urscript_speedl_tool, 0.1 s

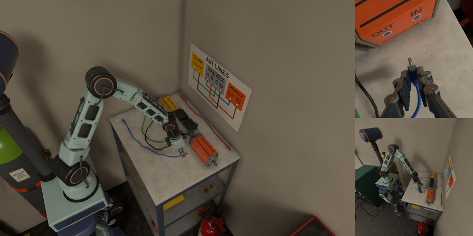R 51 1008 704, 25 97 8, 31 0 -95, 13. Base. Camera 1947, 2 72 69, 100 -2 0

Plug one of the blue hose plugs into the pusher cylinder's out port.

speedl(in_tool([0.113, -0.045, 0.077, 0.20, 0.05, -0.64]), a=5)
rq_move(254)
set_base([0.000, 0.000, 0.00])
